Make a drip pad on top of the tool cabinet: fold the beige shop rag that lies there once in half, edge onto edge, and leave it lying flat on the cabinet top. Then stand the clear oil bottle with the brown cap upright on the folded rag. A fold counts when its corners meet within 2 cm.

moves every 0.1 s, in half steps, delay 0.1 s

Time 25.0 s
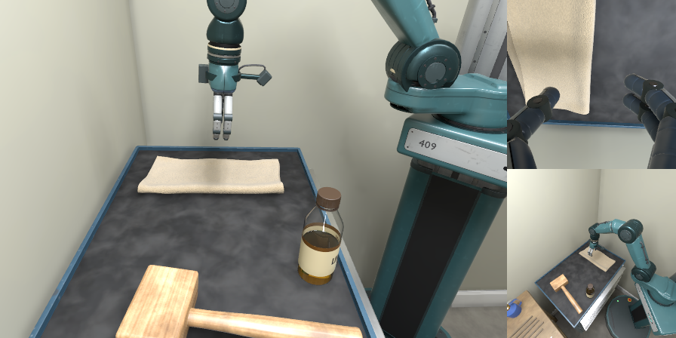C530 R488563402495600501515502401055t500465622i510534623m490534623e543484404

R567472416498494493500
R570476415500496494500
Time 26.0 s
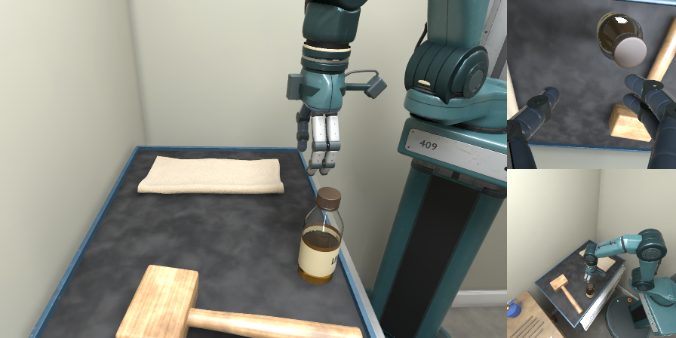C530 R525555357499600500519501402055t500465622i510534623m490534623e569474384

R532496463
R520498478
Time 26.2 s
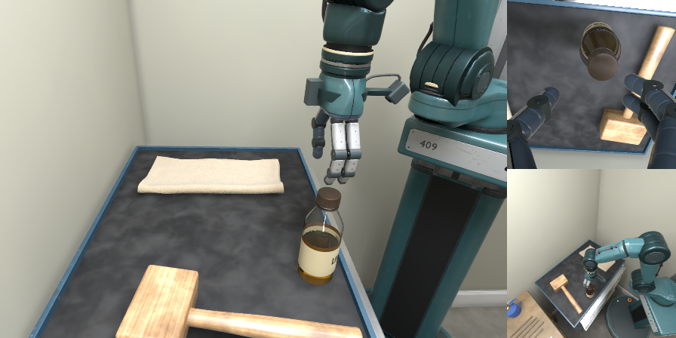C530 R530555350499600500519501402055t500465622i510534623m490534623e573473381

R508498492
hold
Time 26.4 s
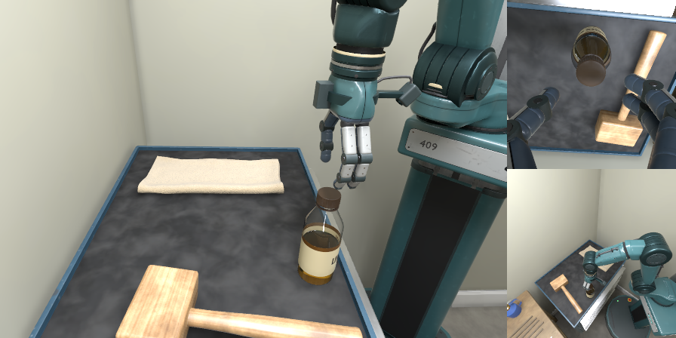C530 R531555349499600500519501402055t500465622i510534623m490534623e573473381

hold
hold
hold
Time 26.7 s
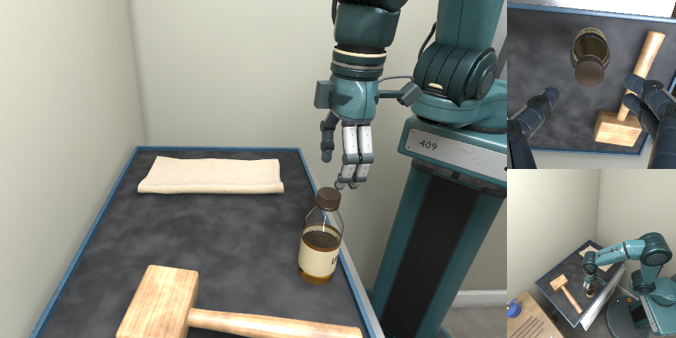C530 R531555349499600500519500402055t500465622i510534623m490534623e573473381

hold
R498500506
hold
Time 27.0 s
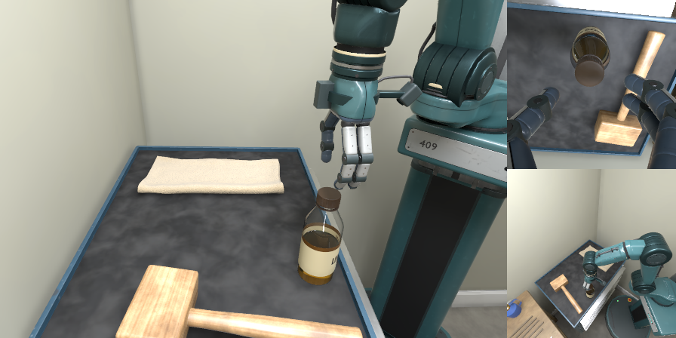C530 R531555349499600500519500402055t500465622i510534623m490534623e573473381

R499500504
hold
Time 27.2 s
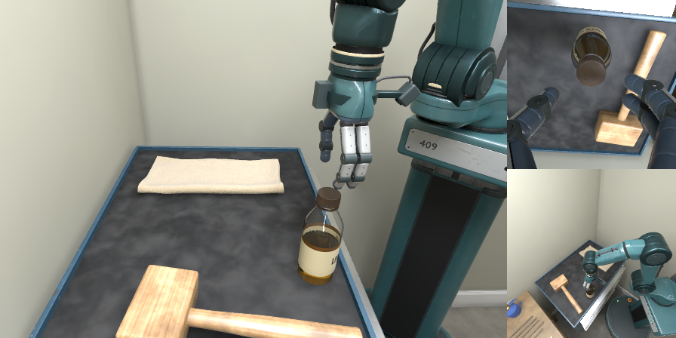C530 R531555349499600500519500402055t500465622i510534623m490534623e573473381

hold
R501512502t500503500i500498500m500497500
R501528504t500505500i500496500m500496500
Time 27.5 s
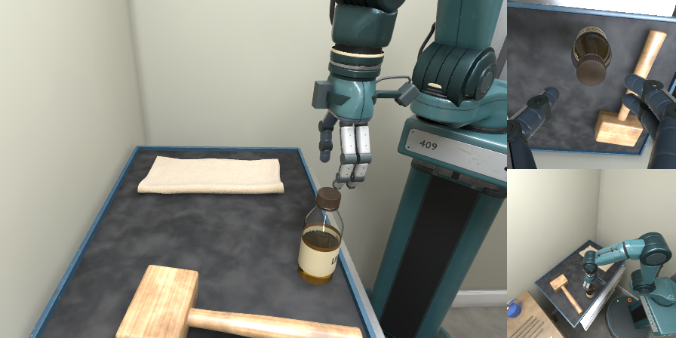C530 R530555349499600500519500402055t500465622i510534623m490534623e572474380

R501538504t500502500i500498500m500498500
R501542504t500506499i500495499m500495499
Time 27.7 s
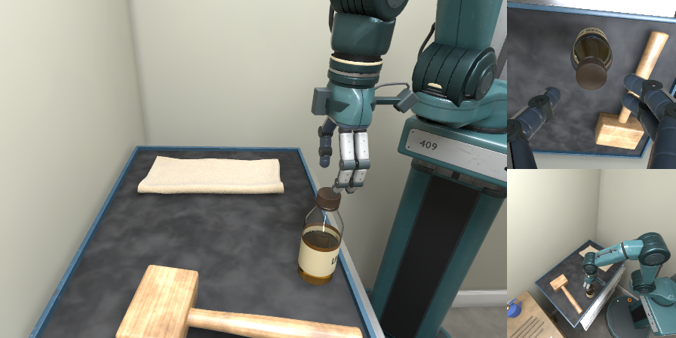C530 R531558350499600500519500402051t500467622i510533623m490532623e572474380

R501538504t500499500i500500499m500500499
R501528504i500501500m500501500
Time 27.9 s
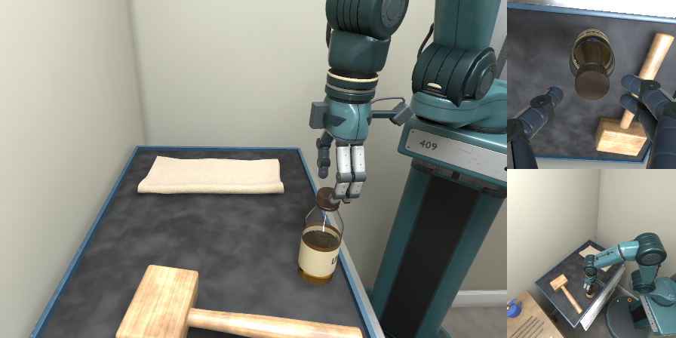C530 R531563350500600500519500402048t500469622i510531623m490531623e570474379

R501514502
Rt500499500
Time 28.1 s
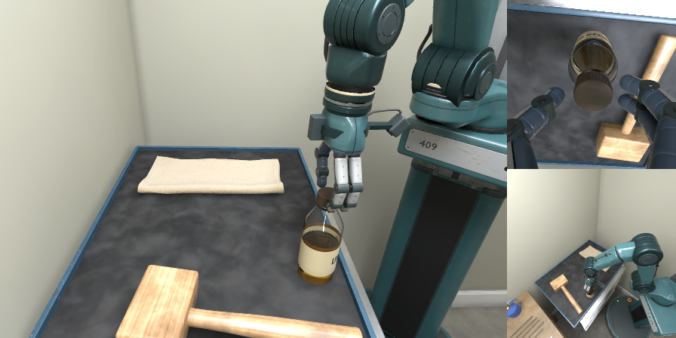C530 R531566350499600500519500402048t500469622i510531623m490531623e568475378

hold
R501498502t500504500i500496500m500496500
Rt500512500i500488500m500488500
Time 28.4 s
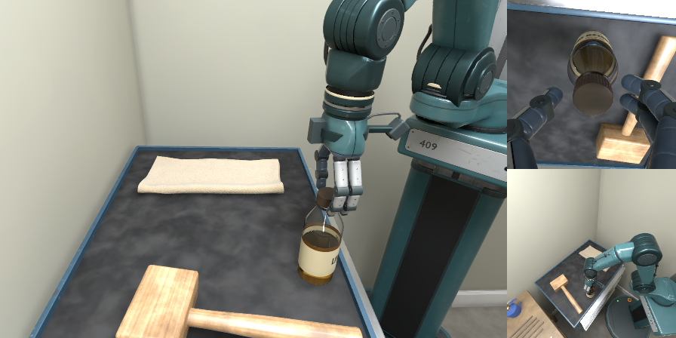C530 R531567350499600500519500402050t500468622i510532623m490532623e568475377

Rt500512500i500488500m500488500
Rt500512500i500488500m500488500
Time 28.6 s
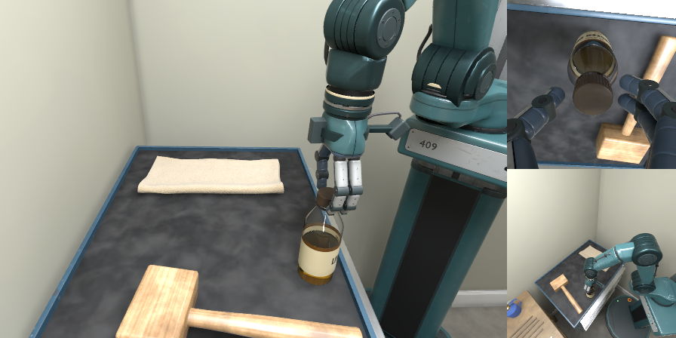C530 R531567350499600500519500402042t500472622i510528623m490528623e568475378

Rt500504500i500497500m500497500
Rt500510497i500493498m500492498
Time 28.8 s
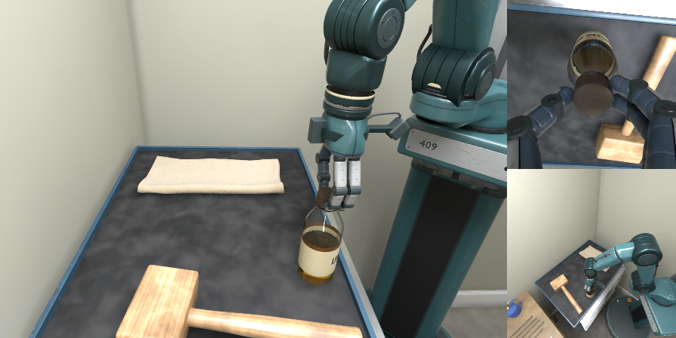C530 R531567350499600500519500402028t500479623i510520624m490521624e568475378

Rt500520491i500486494m500485494
Rt500526487i500480492m500479492
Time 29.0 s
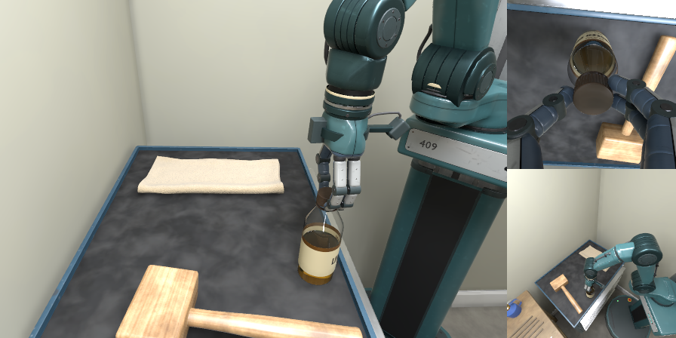C530 R531566350499600500519500402027t500479623i510520623m490521624e568475378

Rt500519491i500486495m500484494
Rt500517493i500488496m500486495
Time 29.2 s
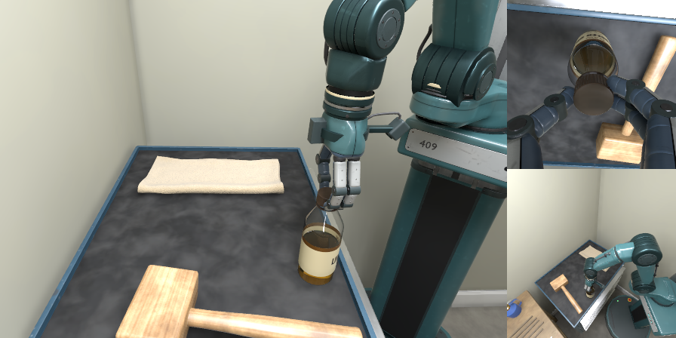C530 R531567350499600500519500402024t500481622i510519623m490520623e568475378

hold
hold
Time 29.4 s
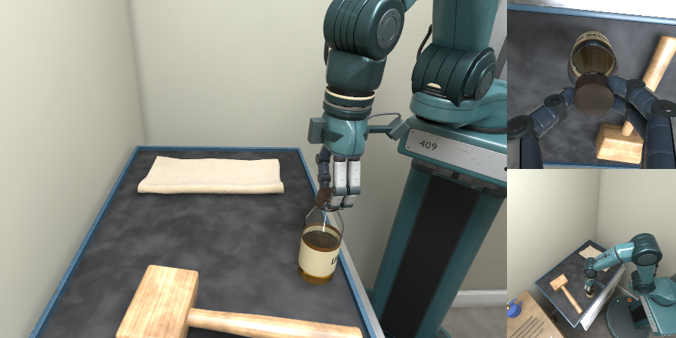C530 R531567350499600500519500402025t500481622i510519623m490520623e568475378

R501478502
R498456506
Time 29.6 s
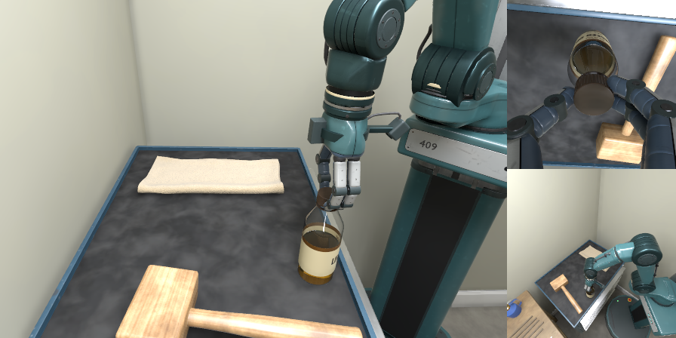C530 R531567350499600500519500402025t500481622i510519623m490520623e568475378

R488446524
R473446547t500518493i500486496m500485495
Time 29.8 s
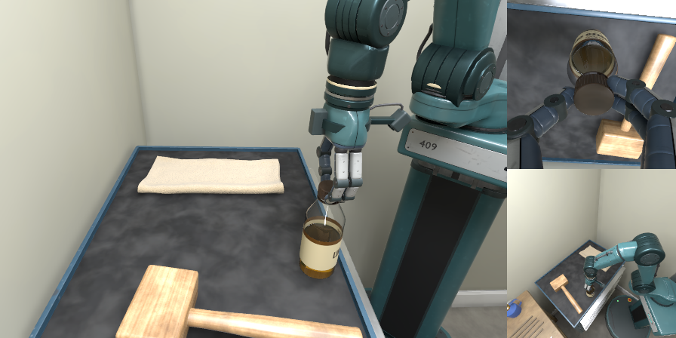C530 R530562350499600500519500402025t500481622i510519623m490520623e570474379

R457466569t500520491i500484494m500483494
R446488587t500523490i500482494m500481493
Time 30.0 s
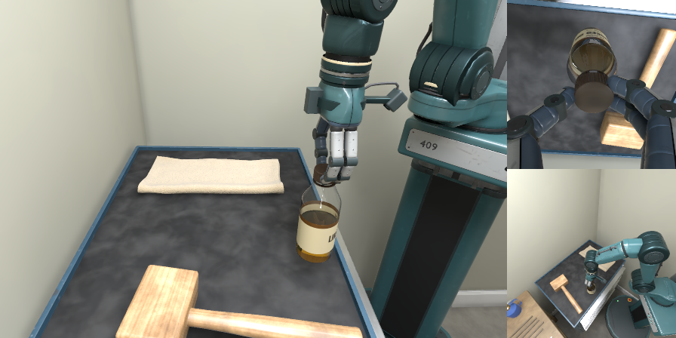C530 R528556355499600500519500402025t500481622i510519623m490520623e571473383

R442500594t500524489i500481493m500480493
R444502597i500482493m500480492
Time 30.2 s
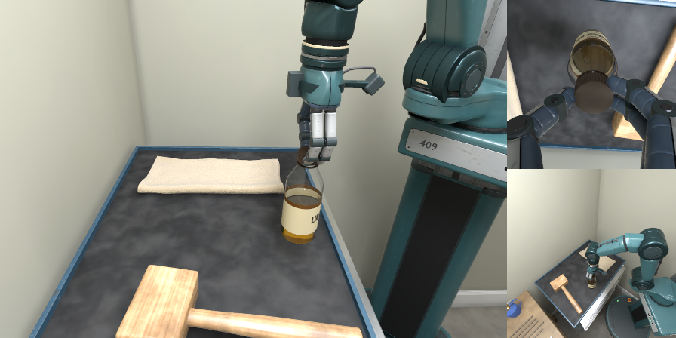C530 R522555364499600500519500402024t500481621i510519623m490520623e569473387

R444502595
R444500595
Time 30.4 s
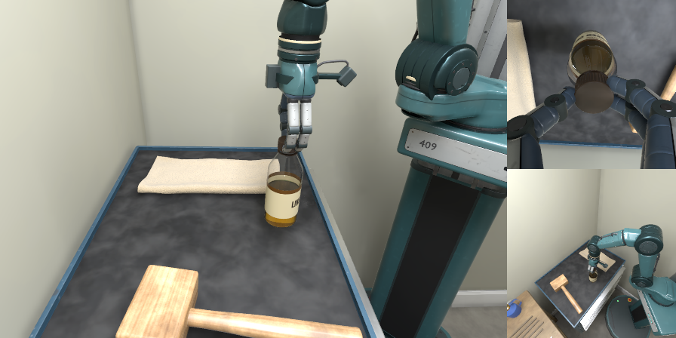C530 R515555374500600500519500402024t500481621i510519623m490520623e565474392

R444500595
R444502595
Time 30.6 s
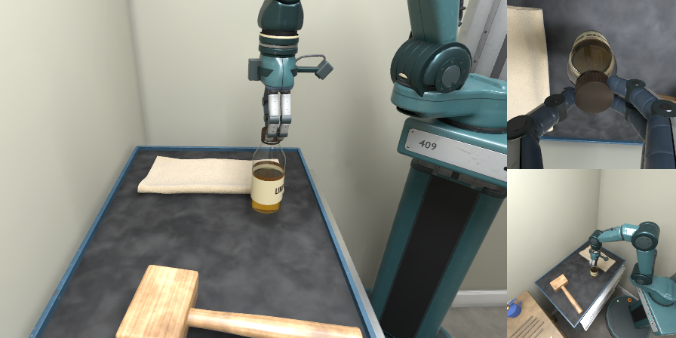C530 R509556384500600500519500402024t500481621i510519623m490520623e560475396

R445502593
R445500593
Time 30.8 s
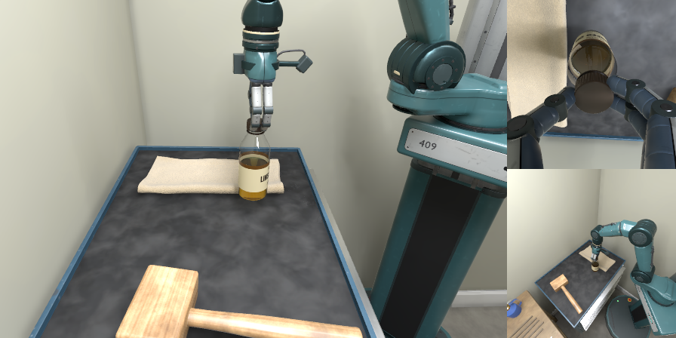C530 R501556397500600500519500402024t500481621i510519623m490520623e553478403

R445500593
R447502592
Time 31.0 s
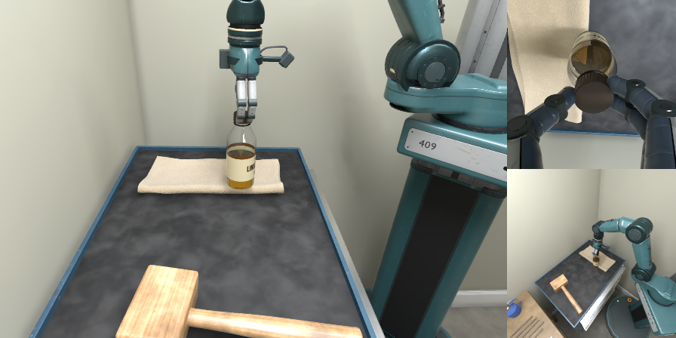C530 R494557408500600500519500402024t500481621i510519623m490520623e547481409

R452504582
R461508568
